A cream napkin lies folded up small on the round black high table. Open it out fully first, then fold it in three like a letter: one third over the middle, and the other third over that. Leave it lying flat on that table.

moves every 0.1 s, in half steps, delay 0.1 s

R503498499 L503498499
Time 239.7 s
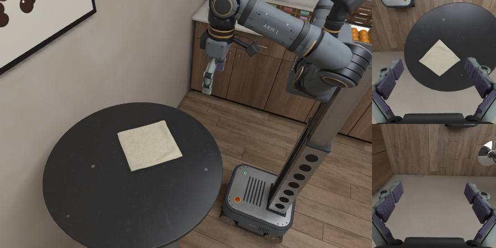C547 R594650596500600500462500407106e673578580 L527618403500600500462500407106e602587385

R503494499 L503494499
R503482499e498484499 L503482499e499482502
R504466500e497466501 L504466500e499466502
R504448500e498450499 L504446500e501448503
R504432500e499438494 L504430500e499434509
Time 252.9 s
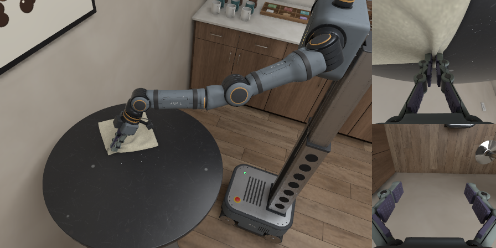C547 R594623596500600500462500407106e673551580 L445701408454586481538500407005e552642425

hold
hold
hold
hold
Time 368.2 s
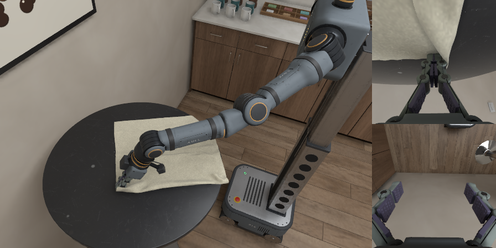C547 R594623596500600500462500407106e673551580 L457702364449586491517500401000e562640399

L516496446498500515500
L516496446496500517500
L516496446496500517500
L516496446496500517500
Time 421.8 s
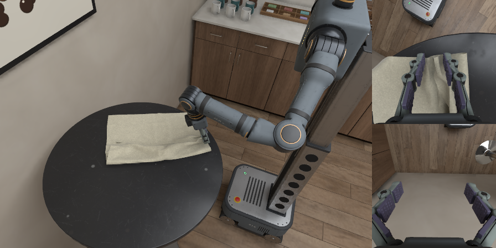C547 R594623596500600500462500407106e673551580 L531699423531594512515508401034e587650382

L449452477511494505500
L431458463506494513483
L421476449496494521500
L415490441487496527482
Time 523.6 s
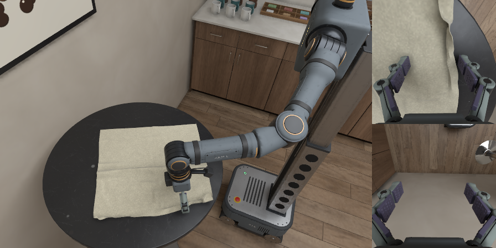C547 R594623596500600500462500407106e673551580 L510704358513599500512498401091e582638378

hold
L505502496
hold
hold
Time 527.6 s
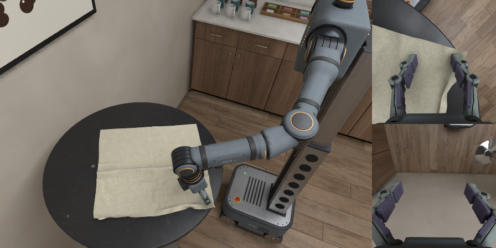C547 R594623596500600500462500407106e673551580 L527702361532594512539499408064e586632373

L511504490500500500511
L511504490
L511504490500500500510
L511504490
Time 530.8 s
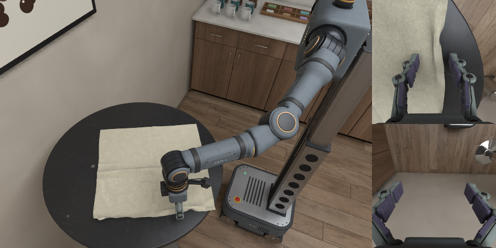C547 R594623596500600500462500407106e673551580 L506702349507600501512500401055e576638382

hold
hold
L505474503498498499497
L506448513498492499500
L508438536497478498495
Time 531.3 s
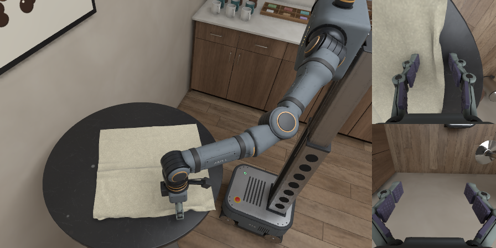C547 R594623596500600500462500407106e673551580 L506702349507600501512500401055e576638382

L511444564498466496500
L516460586499456494500
L517472599500450493495
L518478602500446493500
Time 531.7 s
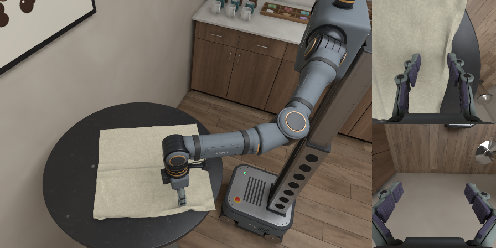C547 R594623596500600500462500407106e673551580 L507694357508600500529498404048e581634377

L516482601501446491500
L516482601501446491500
L516484601501446491496
L518484602503446492500
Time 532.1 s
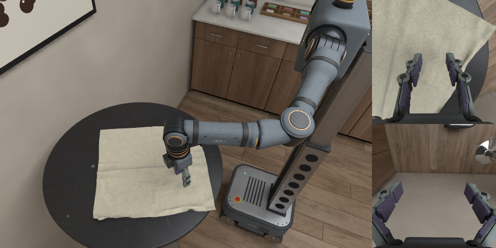C547 R594623596500600500462500407106e673551580 L509692372512599502553495416043e583632375

L520488603503446492500
L521490604504446493500
L520494606503444495496
L521498608502444497500
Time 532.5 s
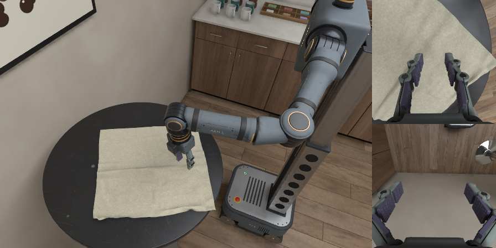C547 R594623596500600500462500407106e673551580 L511690387514599506574493433039e584633375

L523502609501444498500
L523504612503446499500
L523506612503446499496
L525506613502446501500
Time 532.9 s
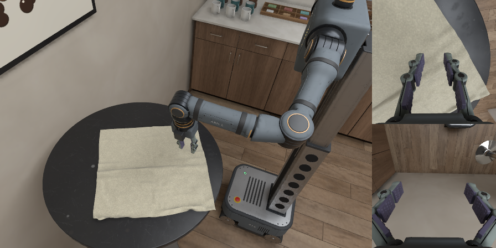C547 R594623596500600500462500407106e673551580 L513691403513599510590493457035e585635375

L523508612500446500500
L522508614497446501500
L522508614494446501496
L522508614494446501500
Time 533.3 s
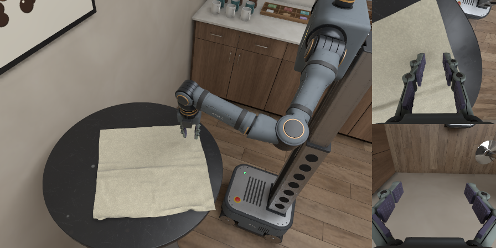C547 R594623596500600500462500407106e673551580 L516692420510599513598493484031e585642378

L522506607493448500500
L518504580496462500500
L512500548497476501500
hold
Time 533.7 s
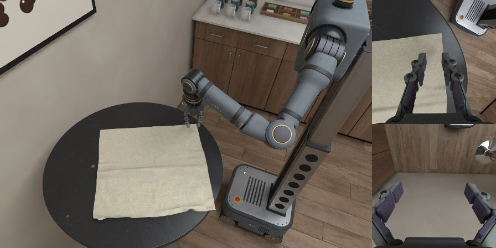C547 R594623596500600500462500407106e673551579 L519694435506599511599493508029e584657389

hold
hold
hold
L514514504492498505500
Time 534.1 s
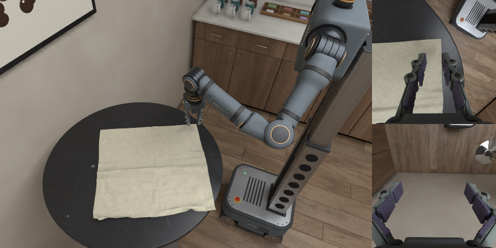C547 R594623596500600500462500407106e673551580 L519694437506599511599493512029e584659391

L522528510483496508497
L527538513479496510500
L526538512482496510500
L519534507
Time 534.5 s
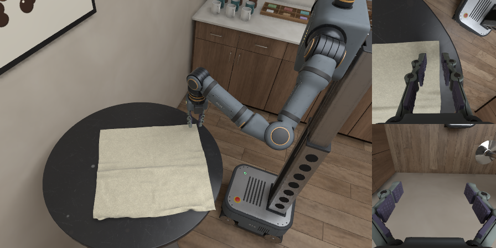C547 R594623596500600500462500407106e673551580 L522698438501600503599498514026e588664395

L511528502493498503495
L503518499
L498510499498500499495
L497504498500500500500
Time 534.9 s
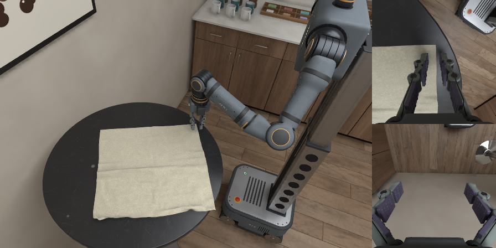C547 R594623596500600500462500407106e673551580 L523702439500600500599500515019e590667397

L497500498500500500494
L497500498
L495500497500500500495
L495500497
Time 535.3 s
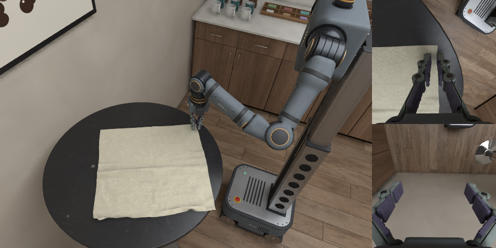C547 R594623596500600500462500407106e673551580 L522702439500600500599500515005e589668398

L495500497
L496498500
L496500500
hold
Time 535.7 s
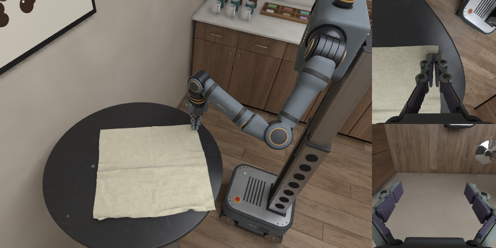C547 R594623596500600500462500407106e673551580 L521702438501600500599500515002e589668399

hold
hold
hold
L493478496511500498500
L487456491521502492500
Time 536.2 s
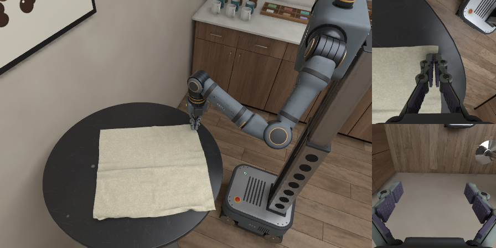C547 R594623596500600500462500407106e673551580 L521702438501600501599499514002e588668399

L479434489529502488500
L477428488533502486495
L483444489525502490500
L492464495
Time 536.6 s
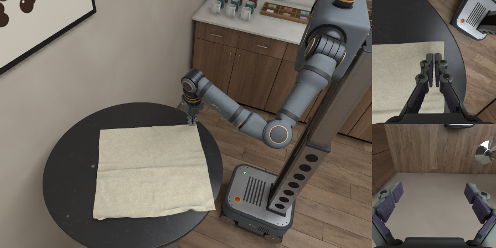C547 R594623596500600500462500407106e673551580 L517693437507599515599491513002e583658392

hold
L503492499503500499500
hold
hold
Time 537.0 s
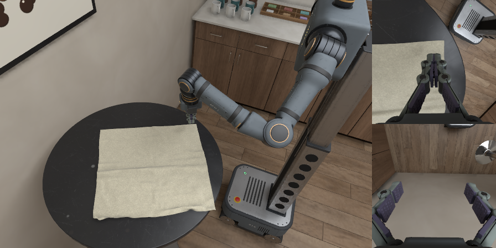C547 R594623596500600500462500407106e673551580 L517691437508598518599490512000e582657390

hold
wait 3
L501500498
hold
hold
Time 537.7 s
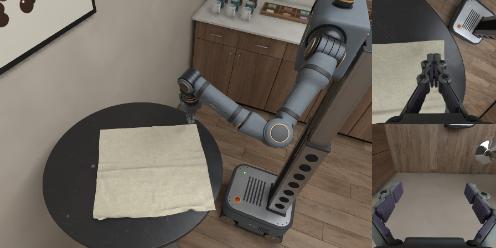C547 R594623596500600500462500407106e673551580 L517691436508598518599490512000e582656390

L503498499
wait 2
L514516504488500504520
L522534510476498511532
L527550513468498513500
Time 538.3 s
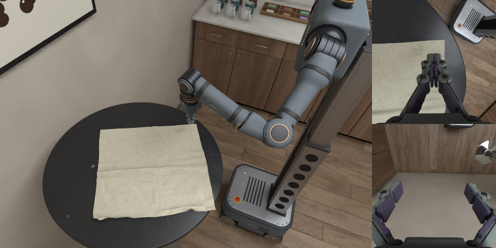C547 R594623596500600500462500407106e673551580 L517692437507598516599491512000e582657390

L526550514470496514533
L520544510477498509500
L513536506487498506507
L506526502
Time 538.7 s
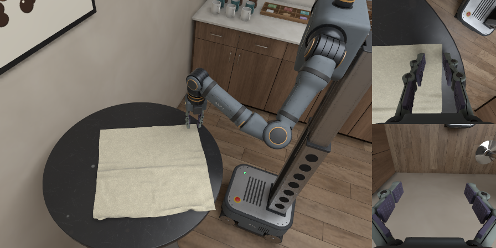C547 R594623596500600500462500407106e673551580 L520700439501600502599499514033e587666397

L501516498497500501487
L495506497
L495502497500500500490
L492504497500500500490
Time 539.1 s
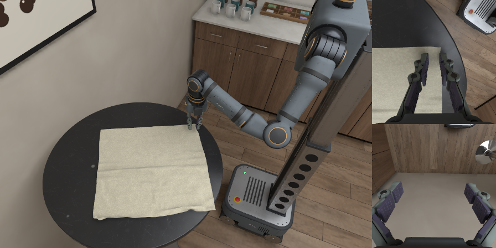C547 R595623596500600500462500407106e673551580 L520702439500600500599500514015e588668400

L492502497500500500492
L492502497
L492502497500500500495
L492502497
